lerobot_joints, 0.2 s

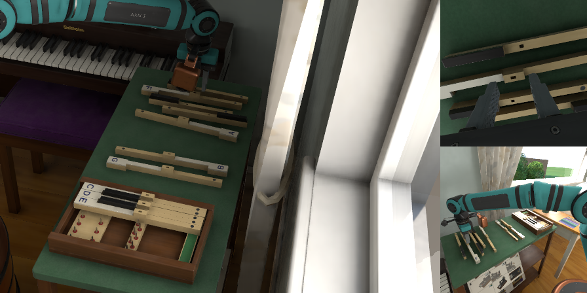R joints -15 24 82 0 75 125, 858 213 58, 0 0 -100, 94 -34 0, 41. Camera 578 -1300 1137, 18 74 -65, 98 -17 9
{"j1.pos": -14.9, "j2.pos": 23.7, "j3.pos": 81.5, "j4.pos": 0.1, "j5.pos": 74.5, "j6.pos": 124.9, "grip.pos": 37}

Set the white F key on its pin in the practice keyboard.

{"j1.pos": -14.8, "j2.pos": 23.6, "j3.pos": 81.5, "j4.pos": 0.1, "j5.pos": 74.5, "j6.pos": 124.7, "grip.pos": 37}
